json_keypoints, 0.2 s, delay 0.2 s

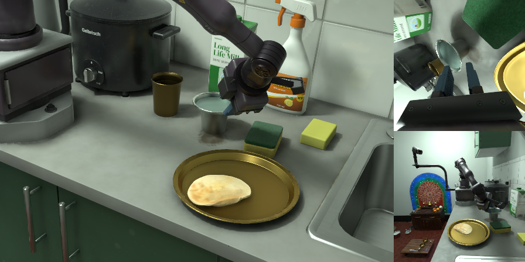R 438 152 104, -50 42 -76, 58 -49 -66, 28. Camera 806 -708 552, -40 78 -49, 87 49 6
{"arm": {"points": [498.5, 101.8, 194.6, 424.5, 164.0, 119.7, 452.1, 140.8, 88.4]}}

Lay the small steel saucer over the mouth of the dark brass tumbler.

{"arm": {"points": [485.4, 111.7, 175.4, 411.5, 174.0, 100.3, 439.1, 150.7, 69.0]}}
